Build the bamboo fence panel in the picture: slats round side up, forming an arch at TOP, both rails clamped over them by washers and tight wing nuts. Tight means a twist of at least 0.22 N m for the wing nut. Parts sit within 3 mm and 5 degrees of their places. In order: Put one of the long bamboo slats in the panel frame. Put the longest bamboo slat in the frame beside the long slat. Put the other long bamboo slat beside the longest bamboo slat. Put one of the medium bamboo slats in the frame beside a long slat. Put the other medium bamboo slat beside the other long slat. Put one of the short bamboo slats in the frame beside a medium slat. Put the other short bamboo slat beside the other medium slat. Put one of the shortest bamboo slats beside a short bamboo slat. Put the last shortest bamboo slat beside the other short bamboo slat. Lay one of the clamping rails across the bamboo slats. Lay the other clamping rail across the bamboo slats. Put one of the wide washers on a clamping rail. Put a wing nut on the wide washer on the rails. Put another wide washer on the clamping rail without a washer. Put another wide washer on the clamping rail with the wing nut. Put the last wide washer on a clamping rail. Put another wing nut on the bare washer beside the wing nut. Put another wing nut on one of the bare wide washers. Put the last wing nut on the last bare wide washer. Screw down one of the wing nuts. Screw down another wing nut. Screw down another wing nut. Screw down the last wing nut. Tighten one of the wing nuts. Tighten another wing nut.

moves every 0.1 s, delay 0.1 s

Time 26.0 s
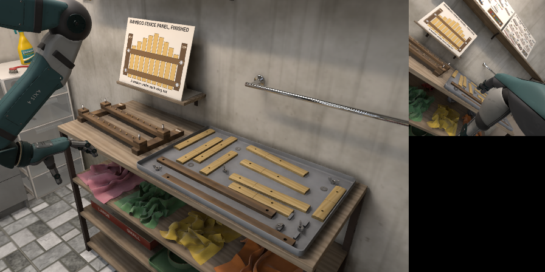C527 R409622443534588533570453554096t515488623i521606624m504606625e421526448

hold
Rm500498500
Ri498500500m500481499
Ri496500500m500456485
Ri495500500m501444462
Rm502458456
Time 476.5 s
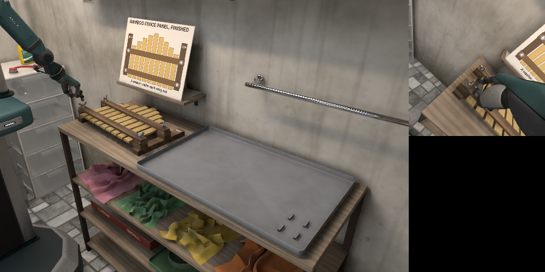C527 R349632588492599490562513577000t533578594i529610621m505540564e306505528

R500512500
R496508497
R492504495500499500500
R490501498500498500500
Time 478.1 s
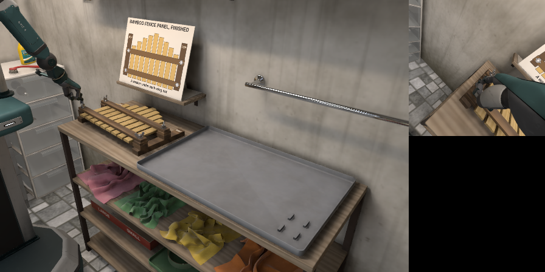C527 R346638597491599488557515581000t533578594i531609621m505540564e309509536

R510500496501503500500i498502499
R509500492500503500500
R508500490500503500500i497500500
R505500488500503500500i497498501
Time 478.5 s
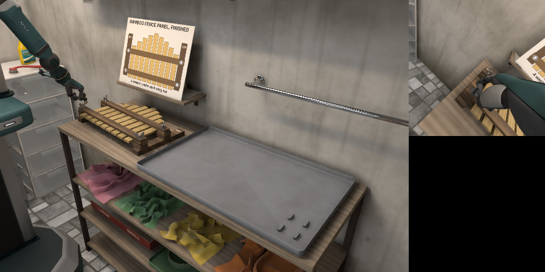C527 R350638596491599488559515579000t533578594i531613620m505540564e310509536

R503500487500503500500i496498501
R500500486i497497501
R498500487500502500500i497496502
R496500488
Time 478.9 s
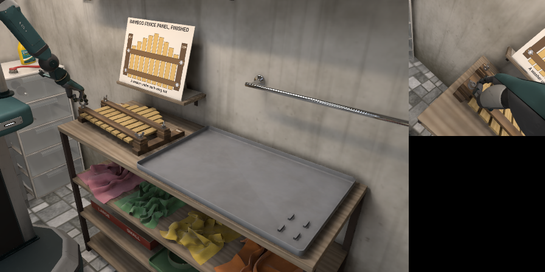C527 R351638591491599489562514577000t533578594i529614620m505540564e310508534

R494500490i498495502
R492500493500499500500i499494502
R490500496500498500500i500494502
R490500500500498500500i501494502
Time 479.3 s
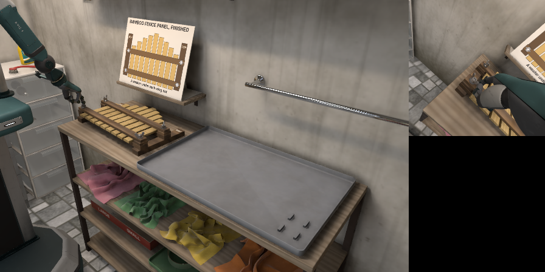C527 R349638587491599489562514577000t533578594i527612621m505540564e309507532

R490500503500497500500
R491500507500497500500i502496501
R492500509500497500500
R494500512500497500500i503499501
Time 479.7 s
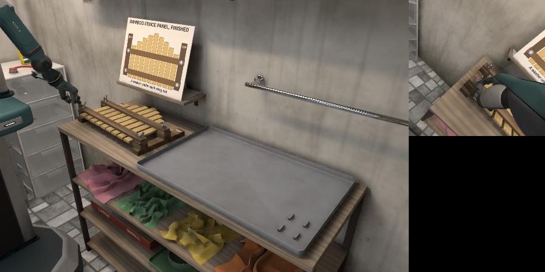C527 R346638588491599489560514579000t533578594i526607622m505540564e307507532

R496500513500497500500i504501500
R498500514500497500500i504503499
R501500513i503502499
R504500511i502504499
